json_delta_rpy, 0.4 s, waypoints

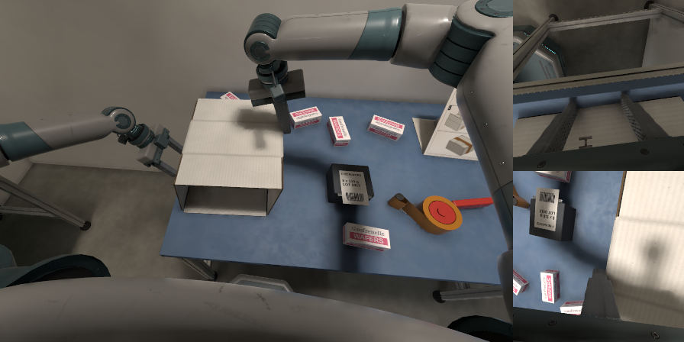R 584 -12 980, 3 -27 -96, -8 96 -27, 0. L 521 316 797, 4 -50 -87, 100 8 0, 80. Base. Head 8 58. Camera 124 12 1473, 52 7 -85, 14 -99 0

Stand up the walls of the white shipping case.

{"right": {"position": {"x": 0.1, "y": -3.1, "z": -0.4}, "rotation": {"roll": 1.3, "pitch": 0.3, "yaw": 0.0}}, "left": {"position": {"x": 0.5, "y": 0.9, "z": -0.4}, "rotation": {"roll": 0.2, "pitch": 0.0, "yaw": 0.0}}}
